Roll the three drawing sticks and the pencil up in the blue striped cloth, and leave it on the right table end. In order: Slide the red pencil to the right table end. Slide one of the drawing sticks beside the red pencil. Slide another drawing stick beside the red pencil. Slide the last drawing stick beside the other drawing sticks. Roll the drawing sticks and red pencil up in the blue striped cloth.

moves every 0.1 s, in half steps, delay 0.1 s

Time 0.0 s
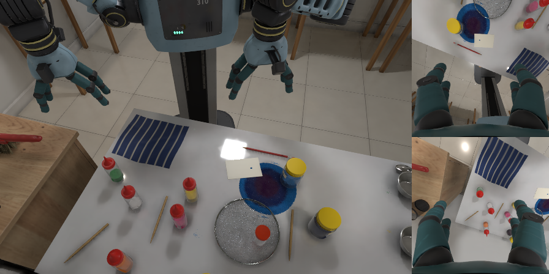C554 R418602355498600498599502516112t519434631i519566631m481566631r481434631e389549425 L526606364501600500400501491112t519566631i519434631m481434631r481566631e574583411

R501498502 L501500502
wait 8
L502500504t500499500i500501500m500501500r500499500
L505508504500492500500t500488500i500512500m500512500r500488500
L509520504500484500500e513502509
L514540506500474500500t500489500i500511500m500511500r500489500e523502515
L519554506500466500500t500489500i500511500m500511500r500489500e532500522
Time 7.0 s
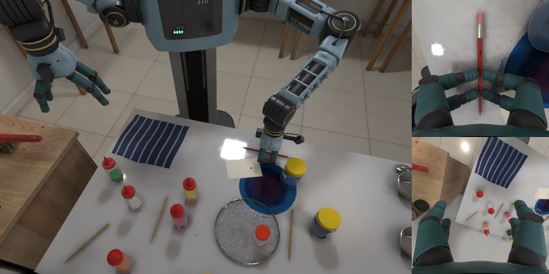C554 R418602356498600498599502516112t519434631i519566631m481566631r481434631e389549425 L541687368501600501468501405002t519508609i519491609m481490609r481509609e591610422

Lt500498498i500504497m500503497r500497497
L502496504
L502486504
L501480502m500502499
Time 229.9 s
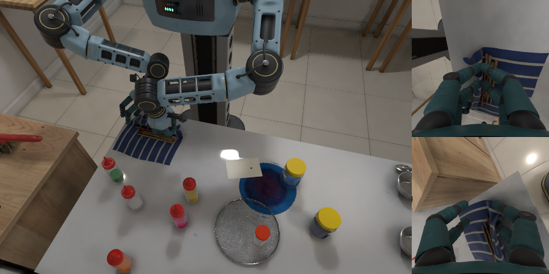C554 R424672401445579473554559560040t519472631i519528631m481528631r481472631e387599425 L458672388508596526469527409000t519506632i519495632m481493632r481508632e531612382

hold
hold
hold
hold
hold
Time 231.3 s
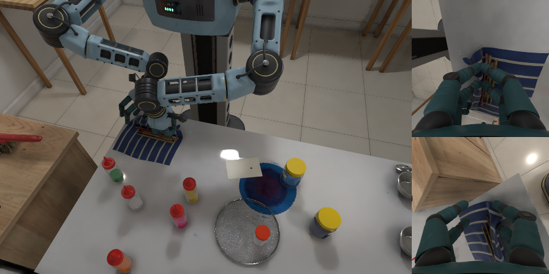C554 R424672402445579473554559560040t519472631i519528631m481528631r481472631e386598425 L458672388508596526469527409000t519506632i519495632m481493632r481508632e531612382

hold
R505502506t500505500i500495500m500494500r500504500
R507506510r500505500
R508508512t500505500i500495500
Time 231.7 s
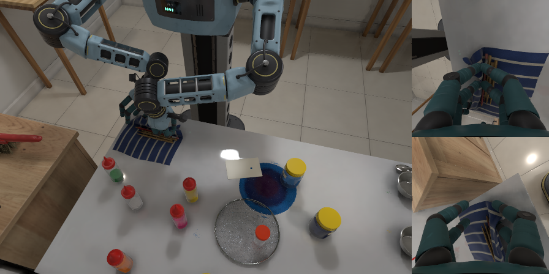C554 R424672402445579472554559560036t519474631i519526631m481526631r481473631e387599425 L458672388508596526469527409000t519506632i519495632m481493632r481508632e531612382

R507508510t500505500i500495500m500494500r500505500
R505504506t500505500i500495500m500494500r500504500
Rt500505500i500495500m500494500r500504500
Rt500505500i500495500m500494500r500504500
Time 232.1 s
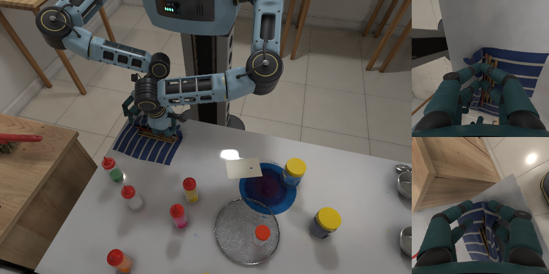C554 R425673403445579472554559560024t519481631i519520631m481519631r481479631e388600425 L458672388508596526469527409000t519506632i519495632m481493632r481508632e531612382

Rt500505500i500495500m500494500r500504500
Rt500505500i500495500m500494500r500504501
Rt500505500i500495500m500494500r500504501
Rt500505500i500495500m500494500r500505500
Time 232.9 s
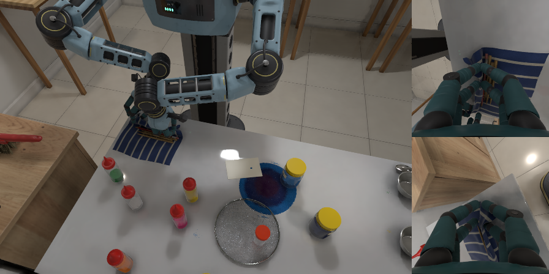C554 R425673403445579473554559560000t519493631i519509631m481505632r481490632e388600424 L458672388508596526469527409000t519506632i519495632m481493632r481508632e531612382

Rt500506500i500495500m500495500r500506500
Rt500506500i500494500m500495499r500507499
Rt500505499i500493499r500509498
Rt500504498i500493498r500508498
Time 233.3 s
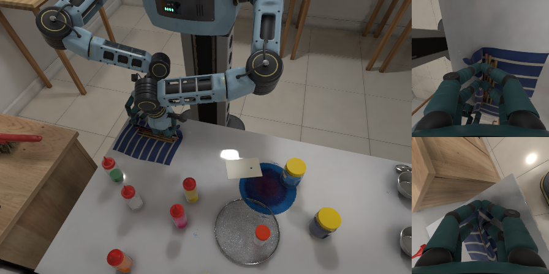C554 R425673403445579473554559560000t519496633i519508633m481505633r481490633e388600424 L458672388508596526469527409000t519506632i519495632m481493632r481508632e531612382

Rt500507496i500490495m500489495r500511495
Rt500511495i500485493m500484492r500516493
Rt500512494i500483491m500482490r500518491
Rm500482491
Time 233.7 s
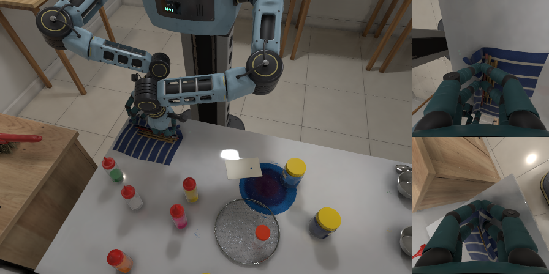C554 R425673403445579472554559560000t519497632i519508633m481505633r481491633e388600424 L458672388508596526469527409000t519506632i519495632m481493632r481508632e531612382

hold
hold
R500498500504496495500
R498496496509492491500 L502500499
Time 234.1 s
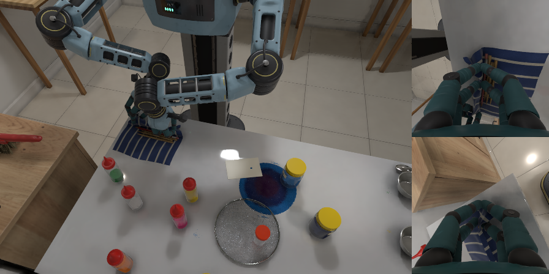C554 R425673403445579472554559560000t519497632i519508633m481503632r481490634e388600425 L458672388508596526469527409000t519506632i519495632m481493632r481508632e531612382

R495494491514488488500 L500500496
R493490490519484484500 L499500494
R492490488521482480500 L496500493
R491490487523480479500 L499502494502500499500
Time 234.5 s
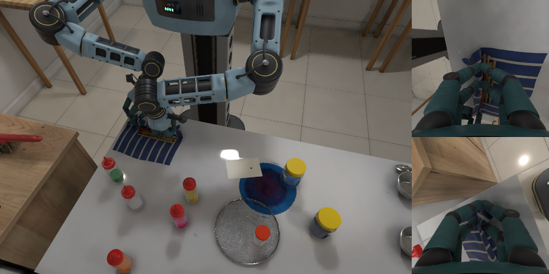C554 R425673401453585476554549569000t519497632i519508633m481503632r481489634e384597427 L458672387508596526468527409000t519506632i519495632m481493632r481508632e531612382

R491490487525480478500 L499502494504500498500
R490490485525480478500 L499504494504500500500
R492490484525480478500 L498504492506500499500
R492492484523480479500 L496504493
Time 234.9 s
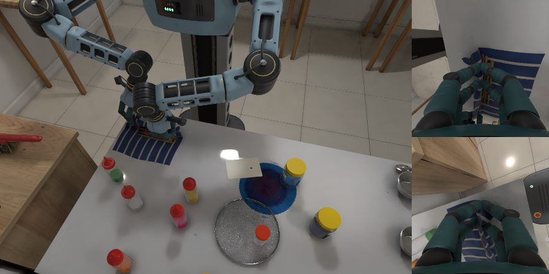C554 R423672399467593484550532580000t519497632i519508633m481503632r481489634e377594432 L458673386509596528469530410000t519506632i519495632m481493632r481508632e530612383

R492496484524480481500 L496504493505500497500
R493498481526482480500 L496504493504500498500
R493502481528482481500 L498504492504500500500
R493502481529482483500 L498504492504500500500
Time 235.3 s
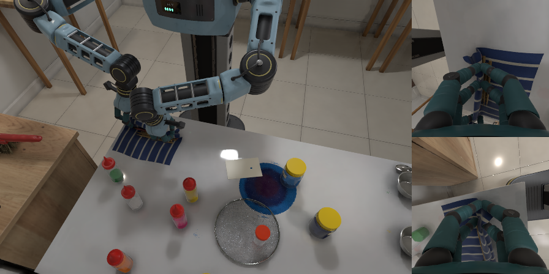C554 R422672396479598495543514589000t519497632i519508633m481503632r481489634e374592435 L457674384510594531469533411000t519506632i519495632m481493632r481508632e527612383

R493502481528482484500 L499504494506500499500
R494502480528482484500 L500504496505500497500
R494504480528484484500 L500504496505500497500
R494506480528484484500 L500504496506500499500
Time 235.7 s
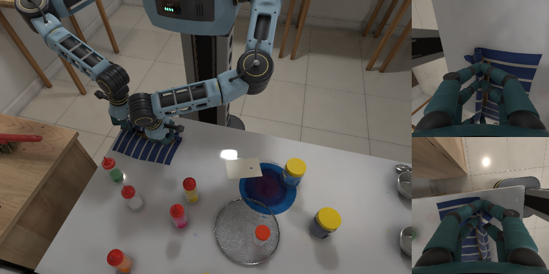C554 R421673392489599510534494594000t519497632i519508633m481503632r481489634e374593435 L456674383511593535469536412000t519506632i519495632m481493632r481508632e526612383

R495508482528488485500 L500506496506500499500
R495510482528492485500 L499506494506500499500
R495512482529496487500 L499506494508500498500
R494512483529498487500 L499506494
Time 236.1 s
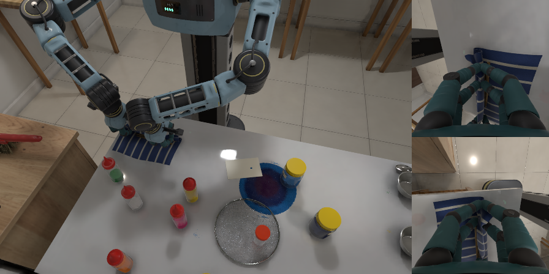C554 R420675389496596527526475593000t519497632i519508633m481503632r481489634e378595431 L456675382512592538470540414000t519506632i519495632m481493632r481508632e523612384

R495510487523498488500 L500506496505500497500
R495508491518498491500 L501504497504500498500
hold
R499500498505500497500 L501500502
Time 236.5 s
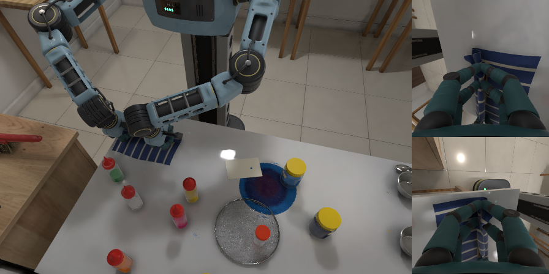C554 R419677387502592540523461589000t519497632i519508633m481503632r481490633e383599428 L456676381513590542470543415000t519506632i519495632m481493632r481508632e521612385

hold
hold
hold
hold
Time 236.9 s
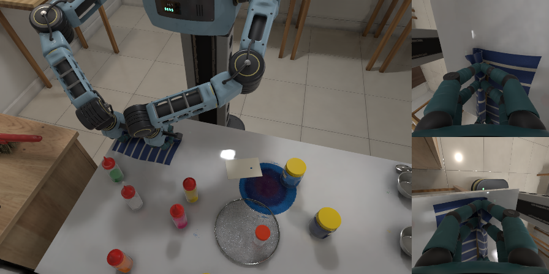C554 R419677387503591541523459588000t519497632i519508633m481503632r481490633e384599427 L456677381513590542470544415000t519506632i519495632m481493632r481508632e520613385

hold
hold
hold
hold
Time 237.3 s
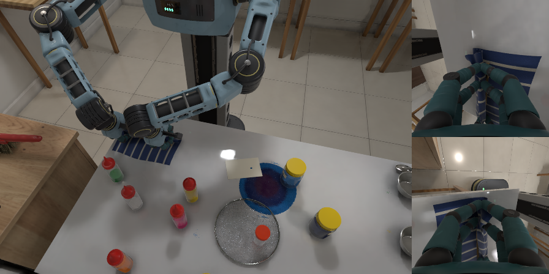C554 R419677387503591541523459588000t519497632i519508633m481503632r481490633e384599427 L456677381513590542470544415000t519506632i519495632m481493632r481508632e520613385

hold
hold
hold
hold
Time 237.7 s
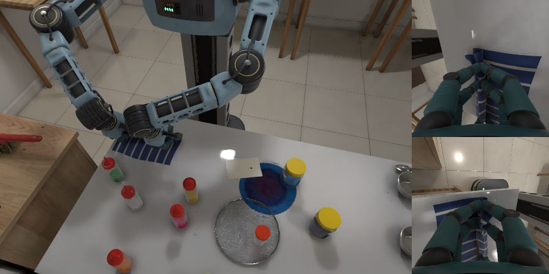C554 R419677387503591541523459588000t519497632i519508633m481503632r481490633e384599427 L456677381513590542470544415000t519506632i519495632m481494632r481508632e520613385

hold
hold
hold
hold
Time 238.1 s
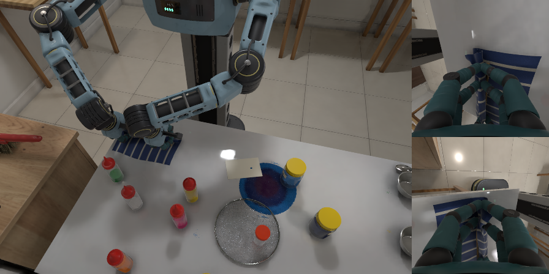C554 R419677387503591541523459588000t519497632i519508633m481503632r481490633e384599427 L456677381513590542470544415000t519506632i519495632m481494632r481508632e520613385

hold
hold
hold
hold
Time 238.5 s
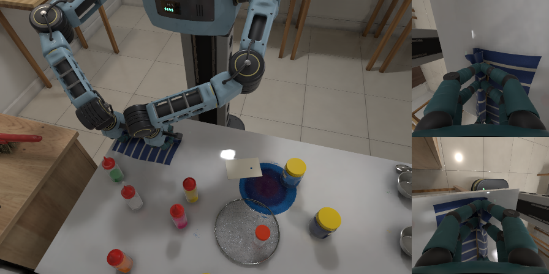C554 R419677387503591541523459588000t519497632i519508633m481503632r481490633e384599427 L456677381513590542470544415000t519506632i519495632m481494632r481508632e520613385

hold
hold
hold
hold
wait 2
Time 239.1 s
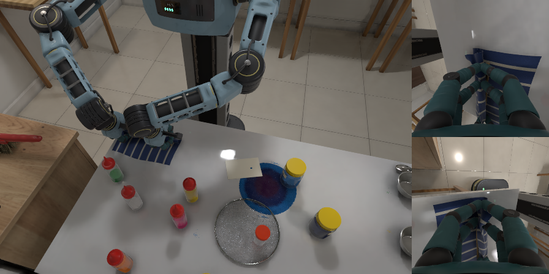C554 R419677387503591541523459588000t519497632i519508633m481503632r481490633e384599427 L456677381513590542470544415000t519506632i519495632m481494632r481508632e520613385

hold
hold
hold
hold
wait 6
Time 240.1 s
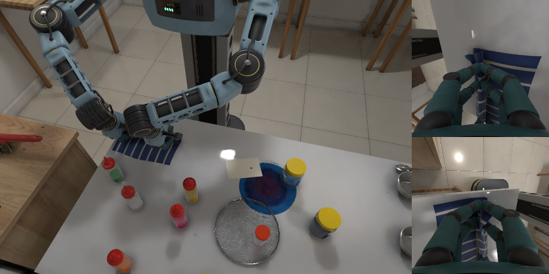C554 R419677387503591541523459588000t519497632i519508633m481503632r481490633e384599427 L456677381513590542470544415000t519506632i519495632m481494632r481508632e520613385

hold
hold
hold
hold
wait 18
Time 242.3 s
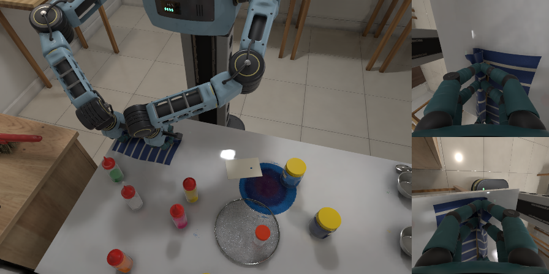C554 R419677387503591541523459588000t519497632i519508633m481503632r481490633e384599427 L456677381513590542470544415000t519506632i519495632m481494632r481508632e520613385

hold
hold
hold
hold
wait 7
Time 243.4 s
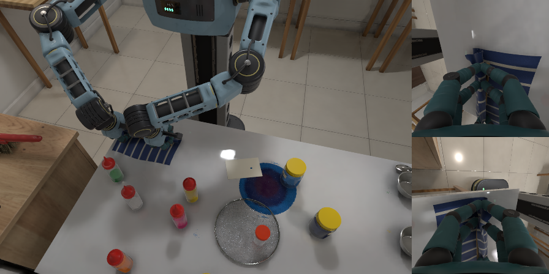C554 R419677387503591541523459588000t519497632i519508633m481503632r481490633e384599427 L456677381513590542470544415000t519506632i519495632m481494632r481508632e520613385

hold
hold
hold
hold
hold
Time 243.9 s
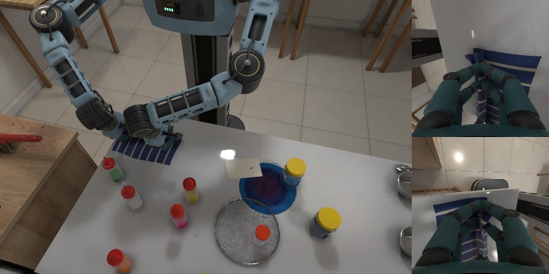C554 R419677387503591541523459588000t519497632i519508633m481503632r481490633e384599427 L456677381513590542470544415000t519506632i519495632m481494632r481508632e520613385

hold
hold
hold
hold
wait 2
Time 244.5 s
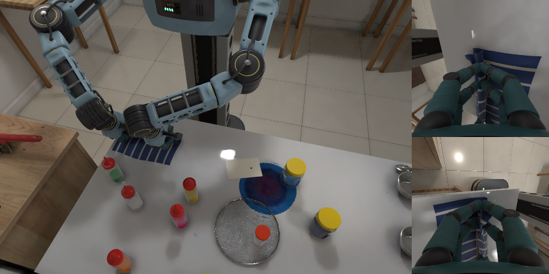C554 R419677387503591541523459588000t519497632i519508633m481503632r481490633e384599427 L456677381513590542470544415000t519506632i519495632m481494632r481508632e520613385

hold
hold
hold
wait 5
R503494505495500503500 L502494504496500502500
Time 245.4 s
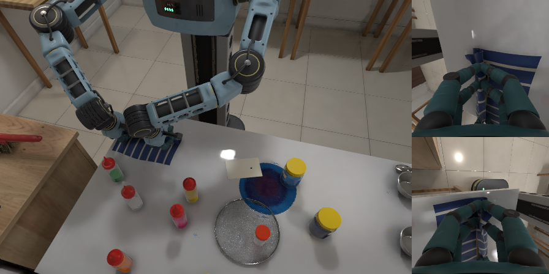C554 R419677387503591541523459588000t519497632i519508633m481503632r481490633e384599427 L456677381513590542470544415000t519506632i519495632m481494632r481508632e520613385

R505488509487500505500e484480508 L504490507490500503500
R506480515477500507500 L505484513480500506500
R508476520471500508500 L507480519474500507500
R508474525467500510500 L507478523472500507500
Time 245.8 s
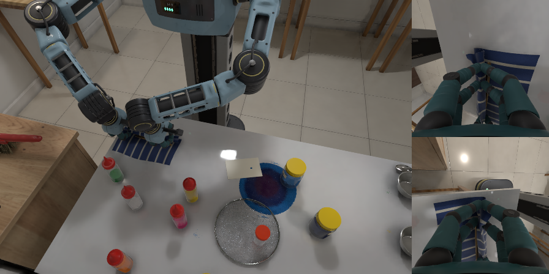C554 R419675388500594533524468592000t519497632i519508633m481503632r481490633e381596429 L456675382511593535469537412000t519506632i519495632m481494632r481508632e523612384

R510476529467500510500 L509480527473500509500
R512482532469500509500 L510486529473500509500
R513488534471500508500 L512492532473500509500
R512490537471500508500 L512496532473500509500
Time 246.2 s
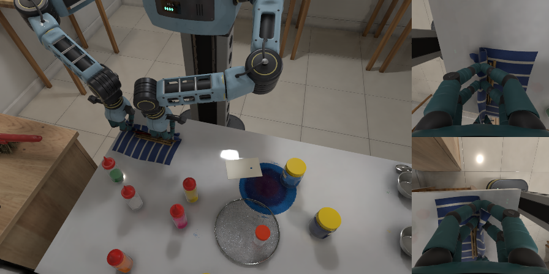C554 R421671392494599514525488596000t519497632i519508633m481503632r481490633e374592434 L457673385506598519468520407000t519506632i519495632m481494632r481508632e531611382

R512494537471500508500 L512500532475500508500
R511498535472500507500 L509502531476500506500
R512502532472500507500 L509506531478500505500
R512508532474500507500 L509510531479500506500
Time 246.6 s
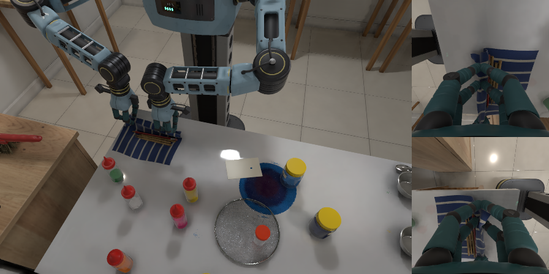C554 R422670397489599497526506596000t519497632i519508633m481503632r481490633e370590439 L459673390501600504468504406000t519506632i519495632m481494632r481508632e536610382

R512512532474500507500 L508512529480500506500
R512512532475500508500 L510514529480500506500
R511514535475500508500 L510514529480500506500
R510516533475498508500 L510514529480500506500
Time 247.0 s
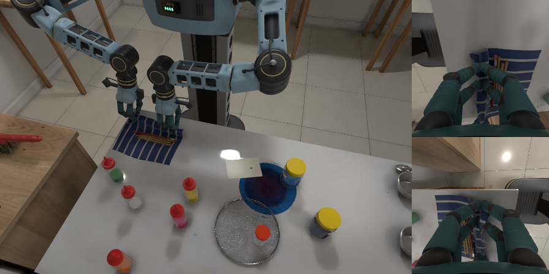C554 R424672402484597482525522594000t519497632i519508633m481504632r481490633e369591441 L460675394498600492468492406000t519506632i519495632m481494632r481508632e537611382

R509518531472498507500 L510516529480500506500
R509518531472500507500 L507516528480500506500
R509518531474500507500e508522494 L507514528483500506500
R511516530480500506500 L508510529488500504500e496506502
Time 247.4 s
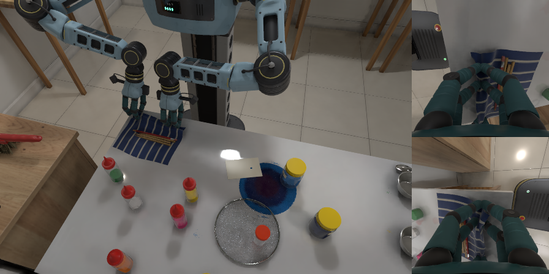C554 R425674407480592467523537590000t519497632i519508633m481503632r481490634e369595442 L461678398495598480468480407000t519506632i519495632m481494632r481508632e538613383

R511512530 L508508529
R509506531494500501500 L509504531
R509504531 L510502529
R507502528 L508502525
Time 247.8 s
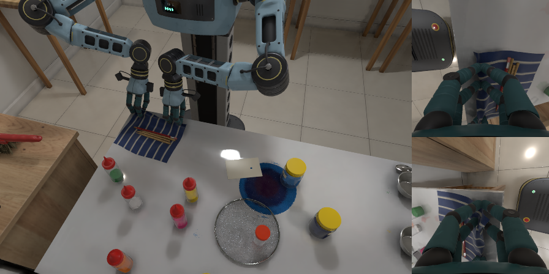C554 R427676412479589460523544587000t519497632i519508633m481503632r481490634e370598441 L463680403493597477468476408000t519506632i519495632m481494632r481508632e537615383

R507502523 L506502520
L504500512
R505500509
hold
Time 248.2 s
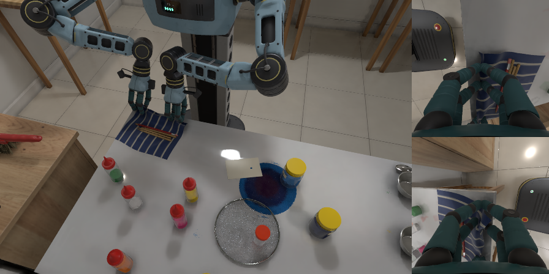C554 R428677415479589460523544587000t519497632i519508633m481503632r481489634e371600441 L463680406493597477468476408000t519506632i519495632m481494632r481508632e537616384

hold
hold
hold
hold
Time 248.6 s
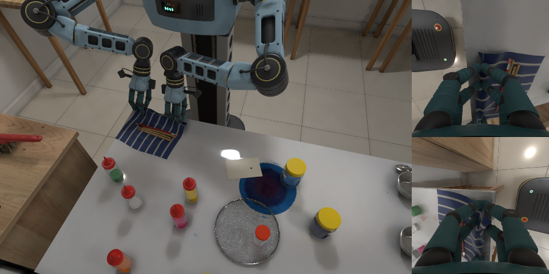C554 R428677415479589460523544587000t519497632i519508633m481503632r481489634e371600441 L464680406493597477468476408000t519506632i519495632m481494632r481508632e537616384

hold
hold
Lm500515493
hold
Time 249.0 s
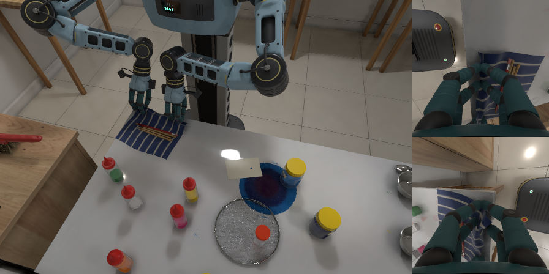C554 R428677415479589460523544587000t519497632i519508633m481503632r481489634e371600441 L464680406493597477468476408000t519506632i519495632m481494632r481508632e537616384

hold
hold
hold
hold
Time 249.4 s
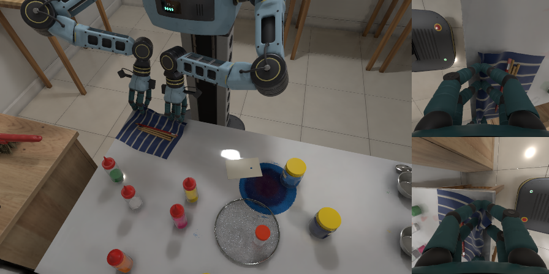C554 R428677415479589460523544587000t519497632i519508633m481503632r481489634e371600441 L464680406493597477468476408000t519506632i519495632m481496631r481507632e537616384

hold
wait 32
R502500499 L503500505
R504500498 L506500508
R506500499 L508500512
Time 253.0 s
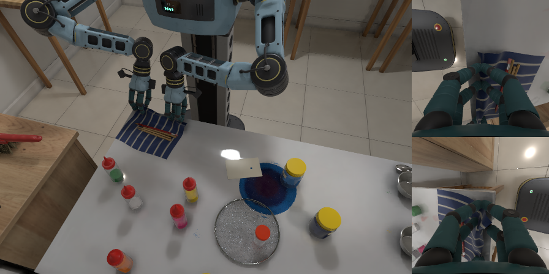C554 R428677415479589460523544587000t519497632i519508633m481503632r481489634e371600441 L464680406493597477468476408000t519506632i519495632m481496631r481507632e537616384

R506498499 L512500514
R506498499 L510500515
R504500500 L509500513
R504500500 L505500511
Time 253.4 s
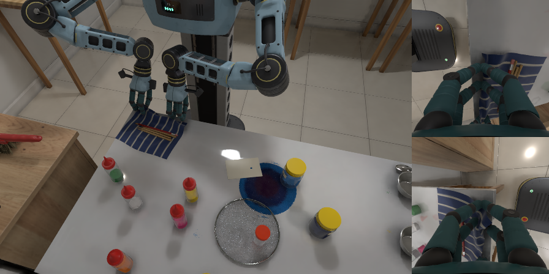C554 R429677415479589460523544587000t519497632i519508633m481503632r481489634e371600440 L465680408493597477468476408000t519506632i519495632m481496631r481507632e537616384

R503500501
hold
hold
hold
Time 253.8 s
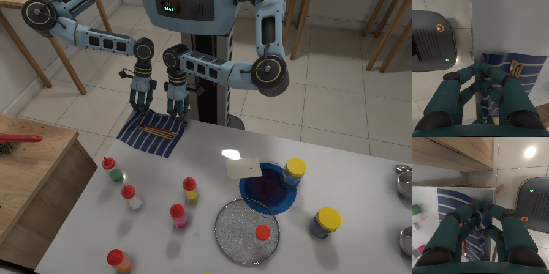C554 R429677415479589460523544587000t519497632i519508633m481503632r481489634e372600440 L465680409493597477468476408000t519506632i519495632m481496631r481507632e537616384

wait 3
Lt500491496i500514493m500511494r500488494
Lt500498498i500504496m500503497r500496497
Lt500507499i500493498m500492499r500506499
Lt500511500i500488499m500488500r500510500
Lt500509500
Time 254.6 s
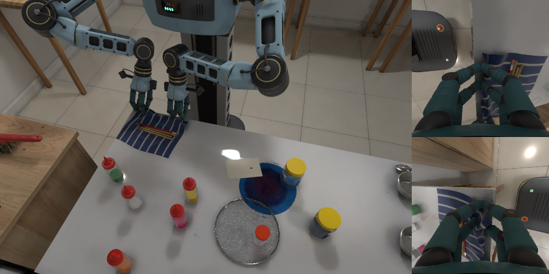C554 R429677415479589460523544587000t519497632i519508633m481503632r481489634e372600440 L465680409493597477468476408000t519508631i519494631m481494631r481508631e537616384

hold
hold
Lt500501500
L501496502m500499500
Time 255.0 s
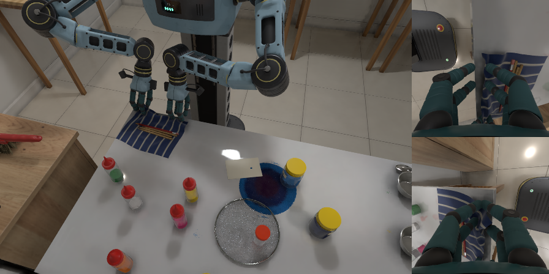C554 R429677415479589460523544587000t519497632i519508633m481503632r481489634e372600440 L465680409493597477468476408017t519516631i519483631m481484631r481517631e537616384

L501494502
L500486500502500499500
L497478495506500499500
L493472486512500496500
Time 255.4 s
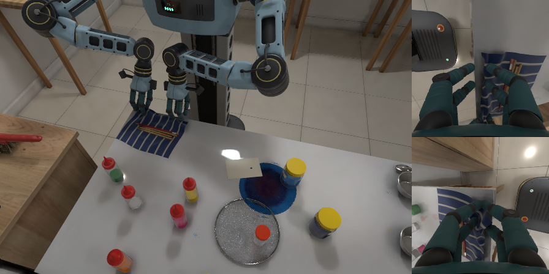C554 R429677415479589460523544587000t519497632i519508633m481503632r481489634e372600440 L465679409494597478468477408018t519517631i519483631m481483631r481517631e537616384

L482470473516500496500
L472472463518500495500
L464482456518500495500
L458490449516500496500
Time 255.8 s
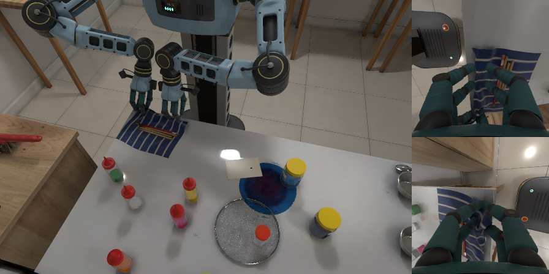C554 R429677415479589460523544587000t519497632i519508633m481503632r481489634e372600440 L462674405496599486468486406018t519517631i519483631m481483631r481517631e537614383

L455494447514500497500
L454496445514500497500
L456496444514500497500
L458500445513500498500
